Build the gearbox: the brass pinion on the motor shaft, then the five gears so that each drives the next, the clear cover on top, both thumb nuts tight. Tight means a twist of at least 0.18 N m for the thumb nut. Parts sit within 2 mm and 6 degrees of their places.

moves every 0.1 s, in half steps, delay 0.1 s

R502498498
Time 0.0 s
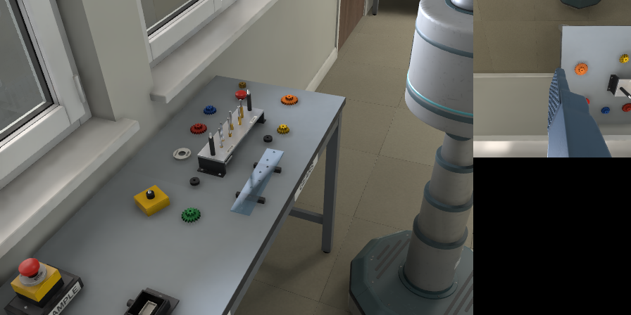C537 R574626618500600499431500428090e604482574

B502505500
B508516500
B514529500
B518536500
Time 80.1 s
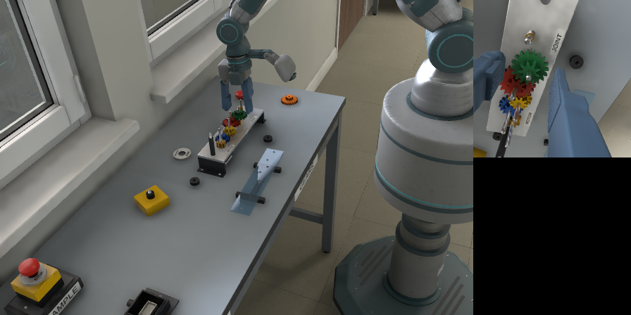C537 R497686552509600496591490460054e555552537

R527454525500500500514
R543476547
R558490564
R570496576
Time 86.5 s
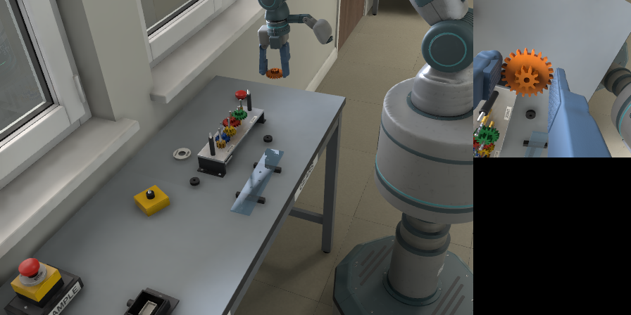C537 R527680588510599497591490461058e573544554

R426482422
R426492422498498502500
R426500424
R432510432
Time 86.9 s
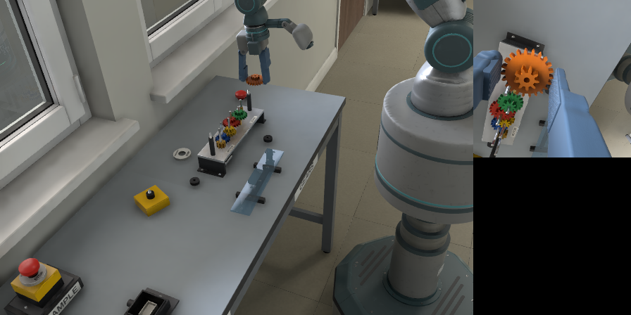C537 R509676571510599497592489461058e567545545

R446520443
R469526467
R488526486
R500516498
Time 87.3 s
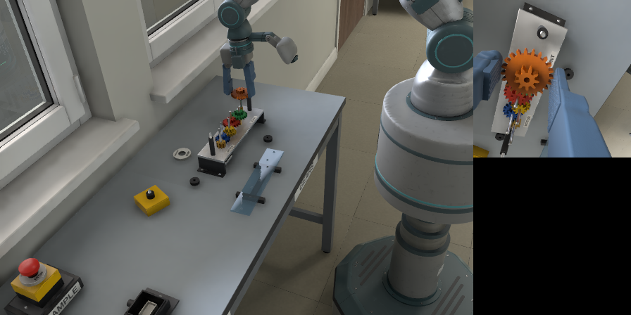C537 R499680561510599497592489462058e559550541

hold
hold
R502496500
hold
hold
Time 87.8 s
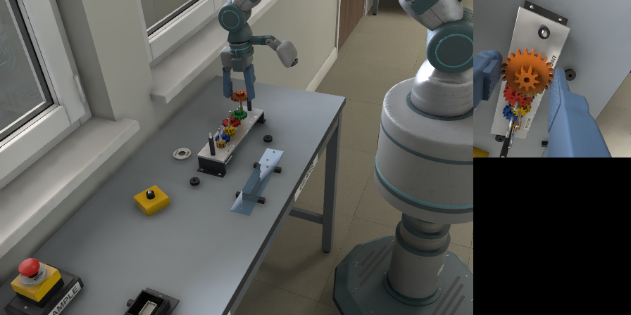C537 R499682561510599496592490462058e558551541

hold
R504498502
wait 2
R502496500
hold
R502498500
R502504500
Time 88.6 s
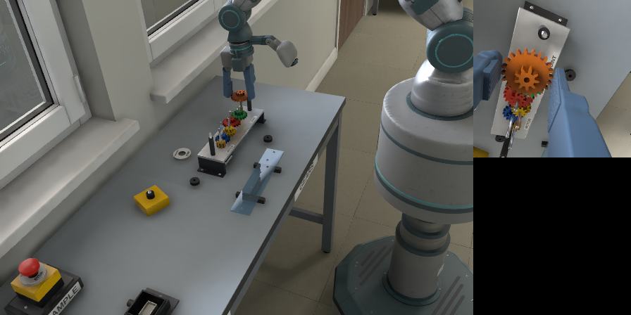C537 R499682562510599496592490462058e558551541

R502508500
R502508500
R502508500
R504510500
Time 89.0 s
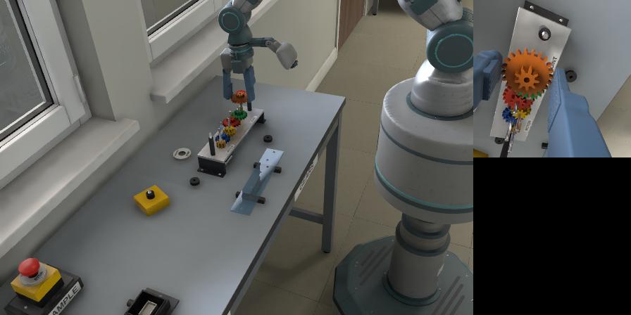C537 R499684562510599496592490462058e557552541

R504510500
R502510500
R502508500
R502508500
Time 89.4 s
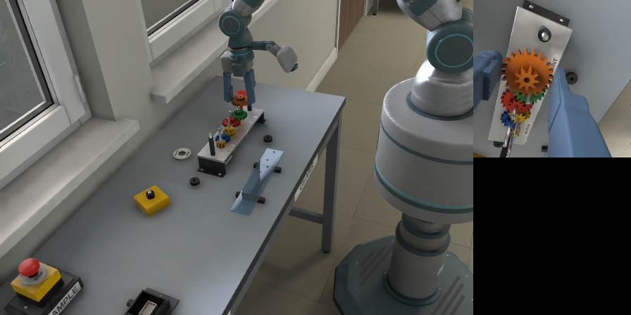C537 R499686562510599496592490462058e556553542

R504508500
R504510500
R502510500
R502510500
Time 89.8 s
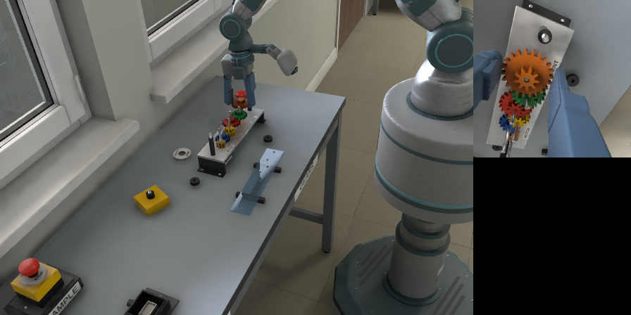C537 R499688562510599496592490462058e555554542

R502508500
hold
hold
R504500500500500500510
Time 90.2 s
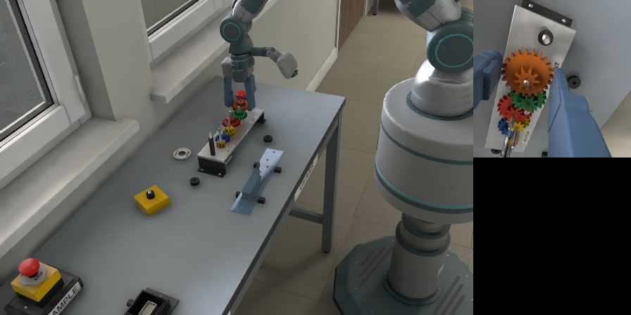C537 R499690562509599496592490462058e554555543

R504498500500500500507
hold
hold
R504494500
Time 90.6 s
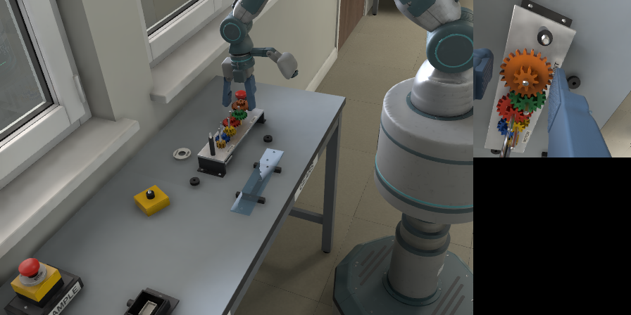C537 R499691562509599496592490462066e554555543

hold
R504494498
R506490498
R506478500
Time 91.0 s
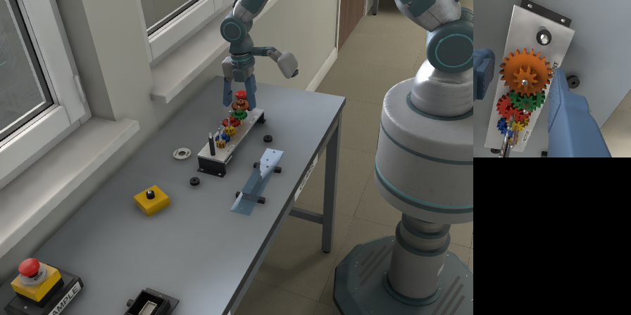C537 R500690561509599496592490462065e554555542

R504466500
R502452500
R502444496
R504448484
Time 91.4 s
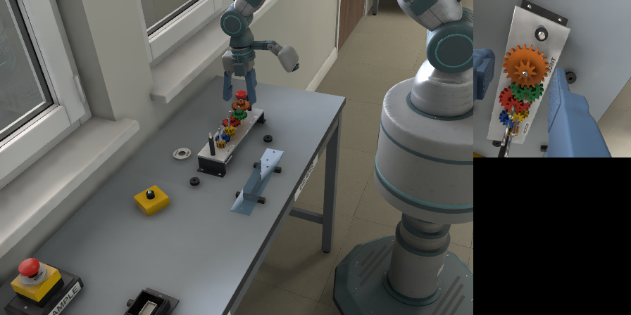C537 R500685561509599496592490462065e557552541

R509460466
R512476440
R516488418
R517494399500500502500
